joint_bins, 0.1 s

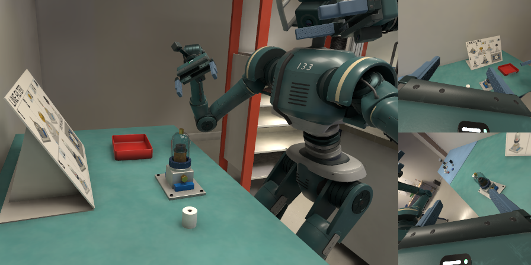R joints 35 24 -2 130 -95 90 23, 394 -89 252, 28 89 -37, 73 -45 -52, 110. L joints 41 65 33 133 -91 89 8, 351 323 429, 92 -34 -21, -39 -88 -28, 110. Torso joints 352. Base. Camera 778 801 405, -39 -87 -30, -92 39 6

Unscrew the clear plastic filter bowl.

145 126 110 117 122 137 167 255 120 125 121 132 119 128 134 255 127 128 128 128
